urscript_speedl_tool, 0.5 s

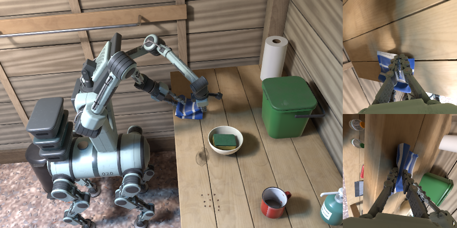R -25 1063 1241, 74 67 7, 67 -74 7, 14. L 87 1041 1173, 11 90 41, 6 41 -91, 2. Camera 1935, -5 67 74, 100 7 0

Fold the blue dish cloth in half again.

speedl(in_tool([0.000, 0.000, 0.000, 0.00, 0.00, 0.00]), a=5) # right
rq_move(224) # right
speedl(in_tool([-0.004, -0.057, -0.040, 0.00, 0.00, 0.00]), a=5) # left
rq_move(255) # left
